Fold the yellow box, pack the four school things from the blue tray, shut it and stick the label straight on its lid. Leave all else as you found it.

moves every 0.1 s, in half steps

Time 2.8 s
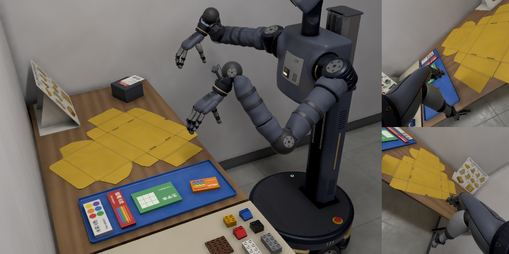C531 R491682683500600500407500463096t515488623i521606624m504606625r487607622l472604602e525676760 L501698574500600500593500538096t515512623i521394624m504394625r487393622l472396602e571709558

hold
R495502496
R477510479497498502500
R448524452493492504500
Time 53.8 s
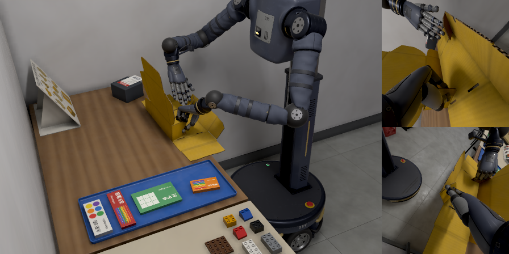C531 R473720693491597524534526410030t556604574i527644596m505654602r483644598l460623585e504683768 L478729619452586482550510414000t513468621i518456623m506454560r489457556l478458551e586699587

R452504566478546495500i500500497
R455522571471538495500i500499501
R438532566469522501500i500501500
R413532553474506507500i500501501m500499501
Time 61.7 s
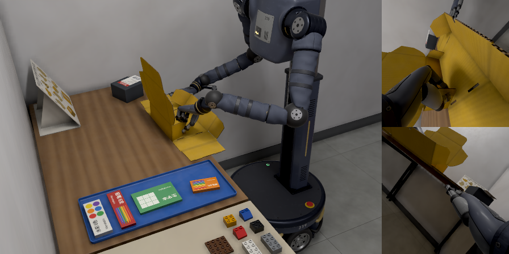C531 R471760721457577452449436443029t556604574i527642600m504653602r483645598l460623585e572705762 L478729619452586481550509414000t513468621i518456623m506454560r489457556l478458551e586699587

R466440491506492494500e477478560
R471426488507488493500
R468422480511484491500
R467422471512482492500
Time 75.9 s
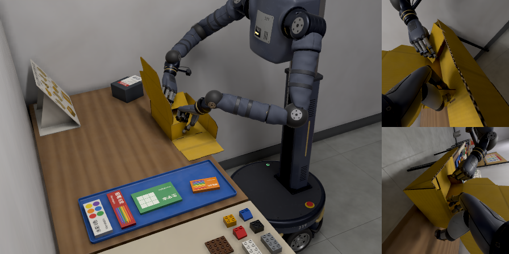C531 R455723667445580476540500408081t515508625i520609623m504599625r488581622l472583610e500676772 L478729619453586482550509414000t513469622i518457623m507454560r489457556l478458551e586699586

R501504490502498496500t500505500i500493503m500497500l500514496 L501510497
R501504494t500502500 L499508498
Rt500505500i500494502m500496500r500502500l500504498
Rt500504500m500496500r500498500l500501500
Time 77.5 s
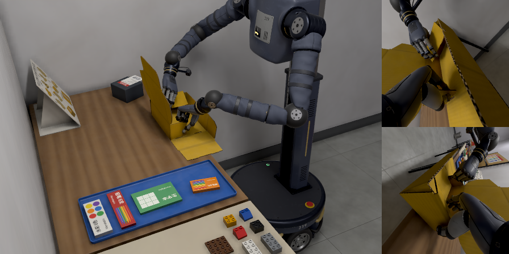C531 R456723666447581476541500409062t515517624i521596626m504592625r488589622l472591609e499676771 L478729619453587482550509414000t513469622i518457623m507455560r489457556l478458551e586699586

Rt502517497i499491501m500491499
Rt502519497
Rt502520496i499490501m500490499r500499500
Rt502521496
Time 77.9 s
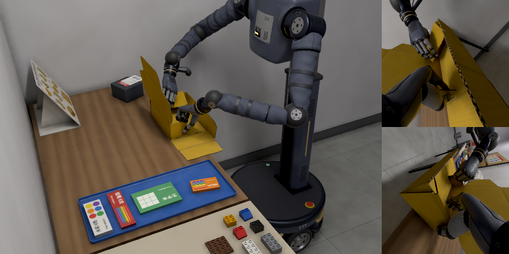C531 R456723666447581476541500409061t515517624i521595626m504592626r488589622l472590609e499676770 L478729619453587482550509414000t513469622i518457623m507455560r489457556l478458551e586699586

Rt503523495i499489501m500489499l500499500
hold
Rt503525494i499488501
hold
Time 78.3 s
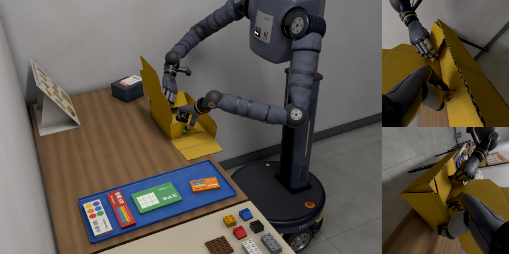C531 R456723666447581476541501409060t515518624i522594626m504592626r488588622l472589609e499676770 L478729619453587482550509414000t513469622i518457623m507455560r489457556l478458551e586699586

Rt504527493i498486500m500488498
hold
Rt504528492i498485500m500487498
Rt504529492i498485501
Rt505530491m500486498
Rt505531491i498484501
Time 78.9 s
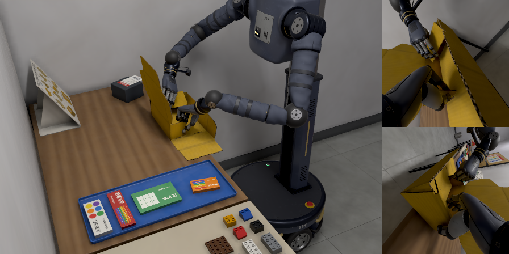C531 R456723666447581477541501409059t515519624i522594626m504592625r488588622l472589609e499676770 L478729619453587482550509414000t513469622i518457623m507455560r489457556l478458551e586699586

Rt505532490i498483501
hold
Rt506534490i498482501m501485498
Rt506535489i498481501m501484498
hold
R500500500498500497500t506537487i497479500
R499502503500500493500
R499504506502500492500
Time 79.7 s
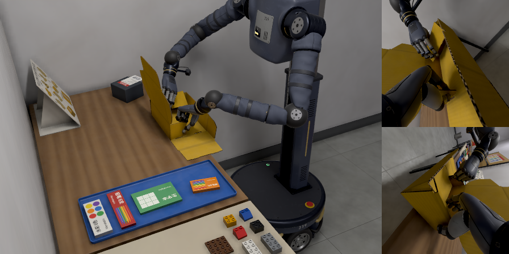C531 R456724666448582477541501409058t515520624i522594626m504592626r488588622l472589609e499675770 L478729619453587482550509414000t513469622i518458622m507455560r489457556l478458551e586699586

R500506507501500490500
R499508510502502489500t507535488m500483497
R499512510504502491500
R500516507502500492500
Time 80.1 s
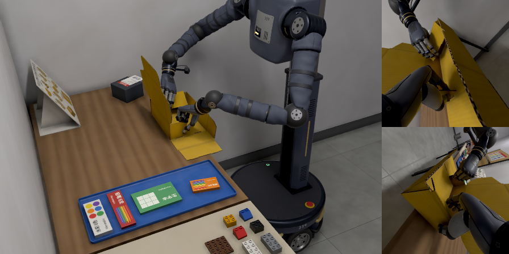C531 R456724667453586480541501409057t514522623i521595626m503593625r488588622l472589609e498675770 L478729619453587482550509414000t513469622i518458622m506455561r489457556l478458551e586699586

R500520507502500492500
R498500501500500500500 L498500501500500500500
R497500499499500503500t510532489i498477500m502482497
hold
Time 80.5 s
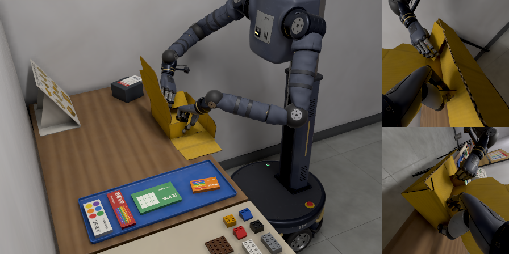C531 R456724667453586480541501409057t514522623i521594626m503592625r488588622l472589609e498675770 L478728619453586482550509414000t513469622i518458622m506455561r489457556l478458551e586699586

R500502500 Lt506468486i507529479
hold
hold
Rt508533489i500499501m501491500r500492500
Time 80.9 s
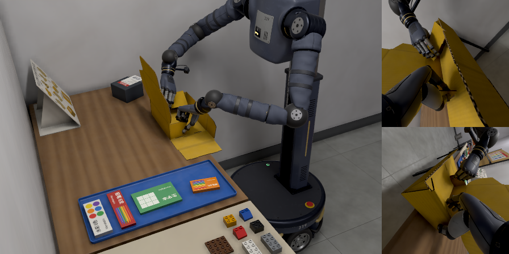C531 R456724667453586480541502409057t515522623i521595626m503592625r488587622l472589609e498675770 L478728619453587482550509414000t513469622i518458622m506455561r489457556l478458551e586699586

Ri500505500m501487501r499487501
Ri500505500r497487501
Rt507529490i499505499m500482499r498488500
Rt506527490i498505498m500480498r498487499 L500504500
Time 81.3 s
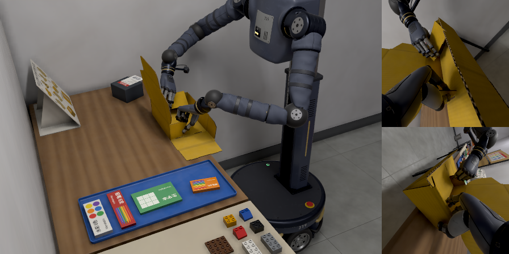C531 R455724668453586479542501409058t517526623i521604625m504596627r485578623l471589609e498674770 L478728619453586482550509414000t513469622i518458622m506455561r489457556l478458551e586699586

Ri497507497r499485498
Rt505527490i499505498r500485497
Ri501501500r501484496
hold
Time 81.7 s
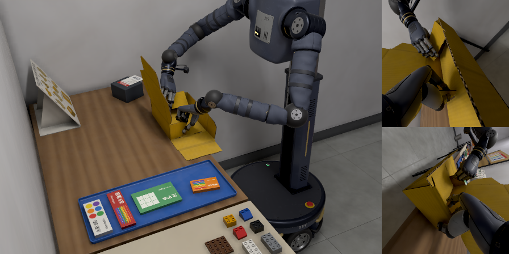C531 R455724668453586479542501409061t517526623i521608623m505595627r482575622l470589609e498674770 L478728619453586482550509414000t513469622i518458622m506455561r489457556l478458551e586699586

hold
Rt498489500i501502499m499493498r500503500l502500500
Rt498484500r500505501
Rt498484500r501508501
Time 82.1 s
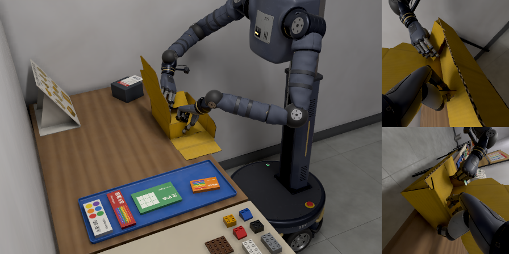C531 R456724667453586479541501409070t515515623i522609623m504590625r483577623l470589609e498675770 L478728619453586482550509414000t513469622i518458622m506455561r489457556l478458551e586699586

Rt498489500i500499501m500495500r500504501
Rt500497500m500497499r500499500
Rt501506500m500497499l501500500
Rt501509500i500501499
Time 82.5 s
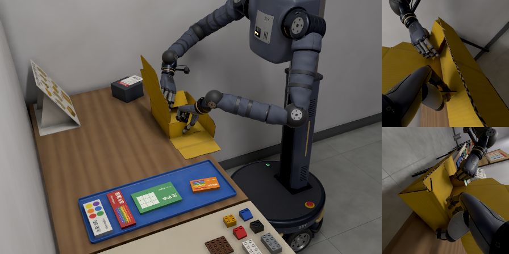C531 R456724667453586479541500409071t515512623i522608623m503588624r483578623l470589609e498675770 L478729619453587482550509414000t513469622i518458622m506455561r489457556l478458551e586699586

Rt501508500i500502499
Rt501509500r499499500
Rt502512499i500498501 Li506528480
Rt502517498i500498501
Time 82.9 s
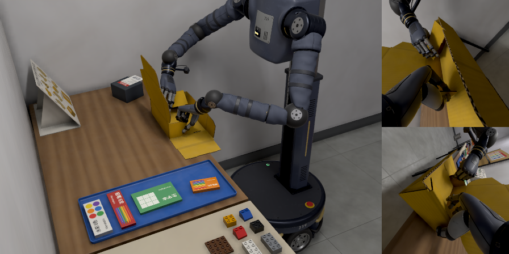C531 R455724668453586480541501409068t516516624i522608623m504590624r483577623l470588609e498675770 L478729619453587482550509414000t513469622i518458622m506455561r489457556l478458551e586699586

Rt503517498i500499501
Rt503517497
Ri500502499m500494499
hold
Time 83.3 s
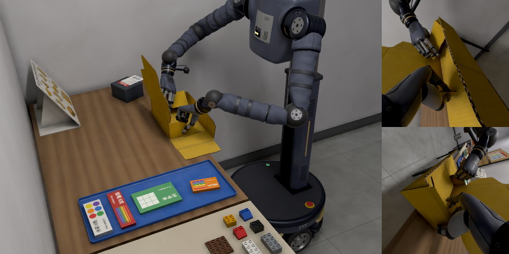C531 R455724668453586480541501409064t517521623i522607624m504592624r483577623l470588609e498675770 L478729619453586482550509414000t513469622i518458622m506455561r489457556l478458551e586699586

hold
hold
R497490507498504501500 L500508500t507467485
R496480519498506501500 L500512500
R495476525498506501500 L500514500
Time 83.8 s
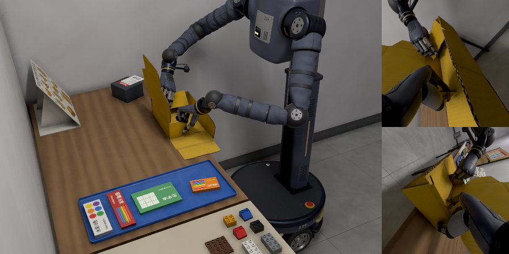C531 R455722670452586480539501408055t518527622i522607624m503589623r483577623l470588609e498673772 L478729619453586482550509414000t512469622i518458622m506455561r489457556l478458551e586699586

R496478527497506499500t497485502i500503499 L498516501
R494480528498508501500t496477503 L500522500
R494480528498508501500t497485502 L500524500
R497502499500500500500t500499500 L497502499500500500500t507469486i507529478
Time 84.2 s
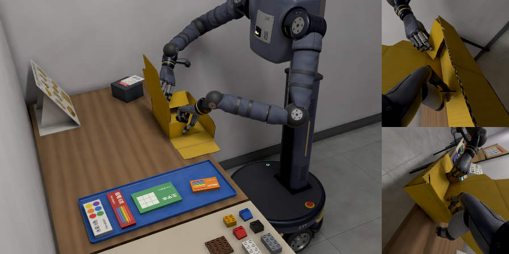C531 R454717676451585481534499406071t515512624i522610623m504587623r483577623l470588609e500670778 L478729619452586482550510414000t512469622i518458622m506454561r489457556l478458551e586699586

hold
R498510489t501505500
hold
Lt507468486i506528480
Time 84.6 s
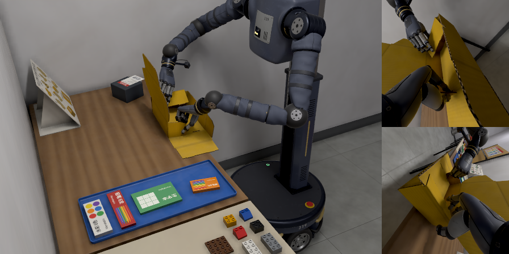C531 R454719674451585481535499406065t516518624i522610623m503586623r483577623l470588609e500671776 L478729619452586482550510414000t512469622i518459622m506455562r489457556l478458551e586699586

hold
hold
R498496508 L502514499501502497500
R497488518501502502500 L504530500500502496500
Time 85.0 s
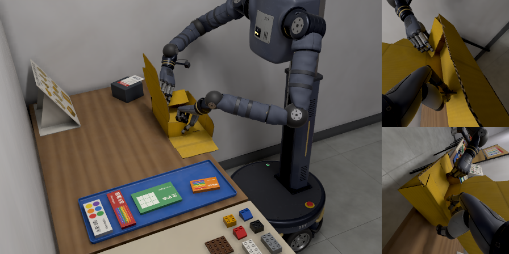C531 R454718674451585481535499406064t516518624i522610623m503586623r483577623l470588609e500670777 L478729619452586482550510414000t511469622i519460622m506455562r489457556l478458551e586699586

R496488517 L504534500500502496500
Rt500499500
Rt499497500r502500499 L502530499501502494500
Rt499496500r503501499 L502528499
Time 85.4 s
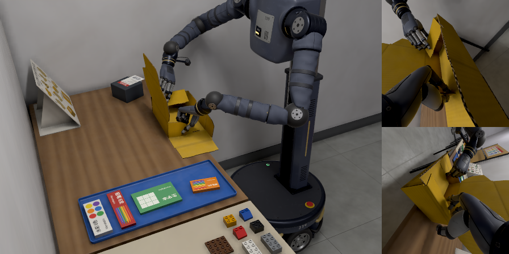C531 R454716677450585482535500406065t516518624i522610623m504585623r483577623l470588609e500669778 L478730619452586482550509414000t508469622i519460622m506455562r489457556l478458551e586699586

Rr504501499
Rt500497501
hold
Rt500499500
hold
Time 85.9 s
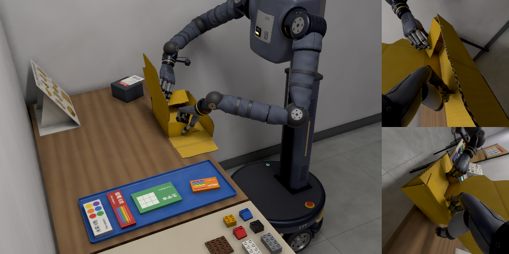C531 R454716677450585482535500406069t516514625i522610623m504585623r487578622l471589609e500669778 L478730619453586482550509414000t508468622i519460622m506455562r489457556l478458551e586699586

R494502499
hold
R496502498
R499504498499506498500t499485500i500488503m500510502r500517500l502505499
R509506504499518498500t499478500i499493502m500519502r501521500l502511496
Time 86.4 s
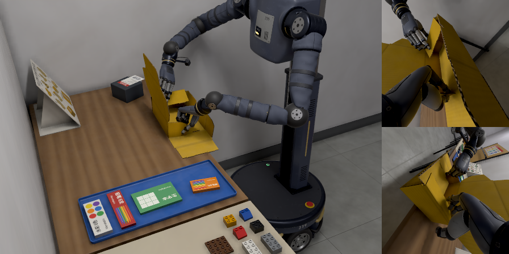C531 R454716677450585482533500406071t516511624i522607624m504587624r487581622l471590609e500669778 L478730619453586482550509414000t508469622i519460621m506455562r489457556l478458551e586699586

R519508507496530498500t500472496i500504497m501526498r500528497l501520490
R523508509493536497500t500477493i500514492m501521495r501521496l500517490
R523508509493536497500t500485493i501515491m500514494r500516495l500511493
R522506505494534499500i500508496m500506497r500511496
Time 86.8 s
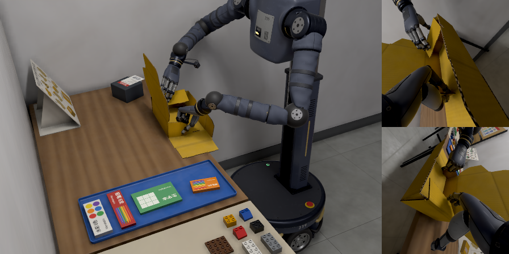C531 R459718679448585491509495401096t515481619i521615618m504614621r488611619l473609599e506673781 L478730619453586482550509414000t508469622i519460621m506455562r489457556l478458551e586699586

R522506505494534499500i500501500l500504497
R522506505493536497500l499504497
R521506503495536496500
R519506500495536496500
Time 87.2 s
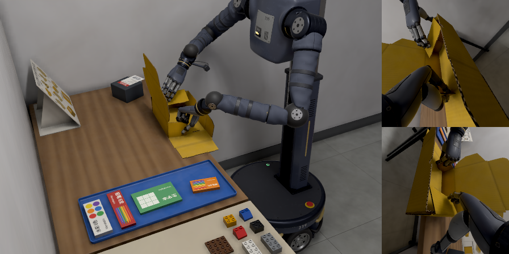C531 R465719681449586501483491402096t515478617i521616618m504616620r488617616l472613596e514682780 L478730619453586482550509414000t508469622i519460621m506455562r489457556l478458551e586699586

R517504496492536495500
R516504492491534494500
R514504489491534494500
R513504487491534494500
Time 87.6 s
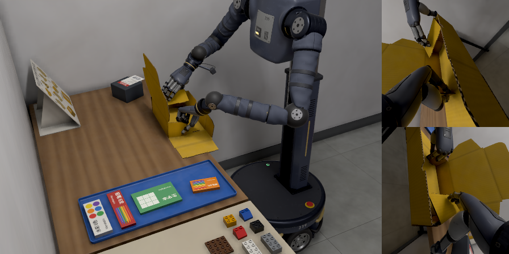C531 R469719680454588508457486411096t515478617i521616618m504616620r488617616l472614595e522692774 L478730619453586482550509414000t508469622i519460621m506455562r489457556l478458551e586699586

R513506487493534493500
R513506487492534491500
R512506485490534492500
R508504483491534494500
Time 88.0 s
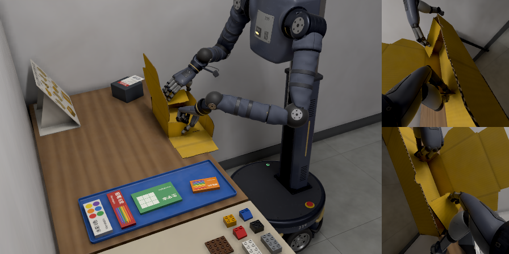C531 R473720678462592512435483426096t515478617i521616618m504616620r488617616l472614595e529701764 L478730619453586482550509414000t508469622i519460621m506455562r489457556l478458551e586699586

R503506482494534494500
R497506481497534495500
R492504479499532498500
R484506479500526500500
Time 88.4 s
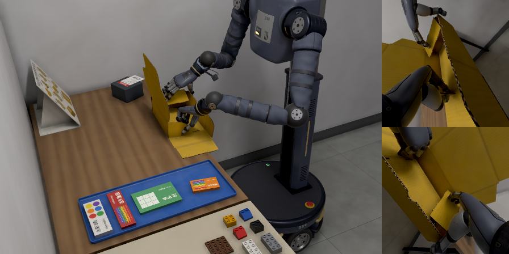C531 R474720674469593517418482446096t515478617i521616618m504617619r488617616l472614595e534707750 L478730619453586482550509414000t508469621i519460621m506455562r489457556l478458551e586699586

R479508482504518500500
R478510488512510500500
R480512491519506500500
R483514496529506498500t501499500
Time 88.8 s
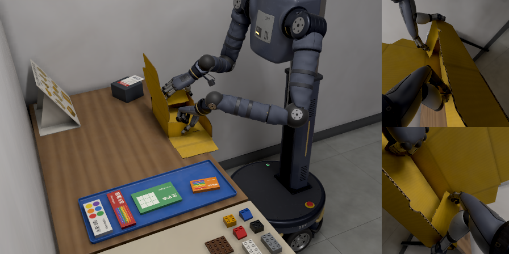C531 R471721672469591527413484453096t514478617i521616618m504618619r488617616l472614595e532708741 L478730619452586482550509414000t508469621i519460621m506455562r489457556l478458551e586699586

R488516500534504495500m499498501
R491516501537502495500t502500500
R491514501534502495500
R491512501
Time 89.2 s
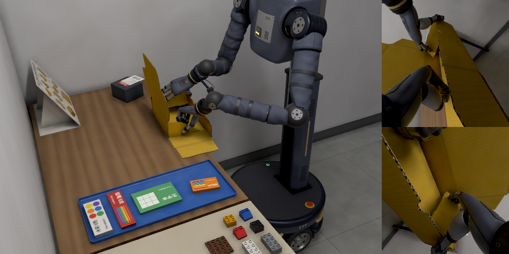C531 R470722672471582549412497452096t514478617i521616618m503618619r488617616l472614595e527707733 L478730619452586482550509414000t508468621i519460621m506455562r489457556l478458551e586699586

R491510501508502497500t503500501m501496502
hold
hold
Rt504501501m501495502
Rt505502501
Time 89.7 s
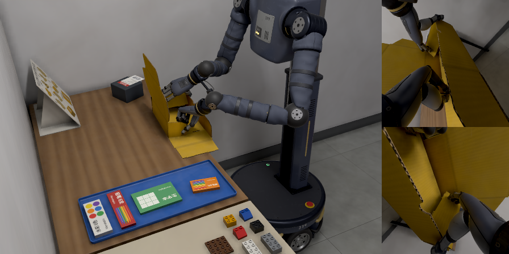C531 R470722673471581551412499452096t513476617i521616618m504618619r488617616l472614595e527707732 L478730619452586482550509414000t508468621i519460621m506455562r489457556l478458551e586699586

R496508505502498496500t505503501e495498510
R508506516503484498500m501495502e498498542
R516506528506472501500t503503501m501494502
R514506534506466501500
